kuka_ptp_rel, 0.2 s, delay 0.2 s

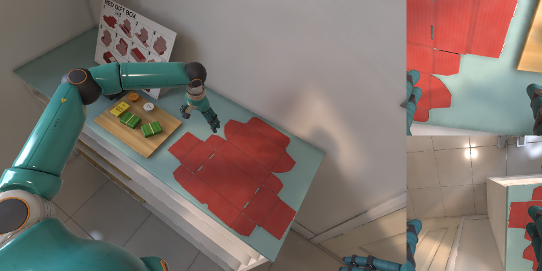R joints 19 131 10 98 -49 91 108, 396 -413 1121, 0 0 -100, 0 100 0, 126, tips 0 -75 146, 12 74 147, -12 74 147. L joints 110 57 -84 76 97 -78 -43, 624 196 941, 14 -3 -99, -8 100 -5, 126, tips 0 75 145, 12 -74 147, -12 -74 147. Torso joints 430. Base. Camera 158 -110 1645, 49 29 -82, 59 -80 7

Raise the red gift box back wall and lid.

L: PTP_REL {A1 -0.12, A2 -1.05, A3 0.38, A4 -1.66, A5 1.11, A6 -1.51, A7 -3.36}
